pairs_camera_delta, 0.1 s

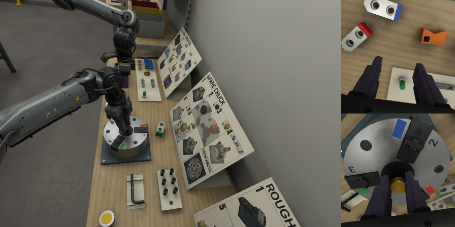R -183 48 693, 4 75 67, 31 -64 70, 25. L -223 -155 862, -15 70 70, -17 -72 68, 50. Base. Camera 663, 15 -70 -70

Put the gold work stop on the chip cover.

R: position x=-1 y=+6 z=+6 rotation rx=+0.0 ry=-0.1 rz=+0.0 grip=-25 | L: position x=+0 y=+0 z=+0 | base forward=+0 left=+0 turn_left=+0.0
